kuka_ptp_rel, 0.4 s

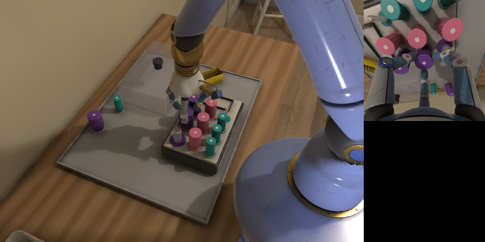R joints -8 31 -22 122 23 31 -85, 440 -71 128, 0 1 -100, 58 82 1, 43, tips 0 -28 147, 25 14 147, -26 15 146. Torso joints 567. Base. Camera 144 424 780, 34 -54 -77, -85 -52 -1

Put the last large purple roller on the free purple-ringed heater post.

PTP_REL {A1 -5.07, A2 1.93, A3 -2.59, A4 -9.50, A5 -1.06, A6 8.16, A7 5.78}
GRIP(51.2)
SET_thumb({thumb_x 0.0, thumb_y -1.1, thumb_z 0.0})
SET_middle({middle_x 0.6, middle_y -0.4, middle_z 0.0})
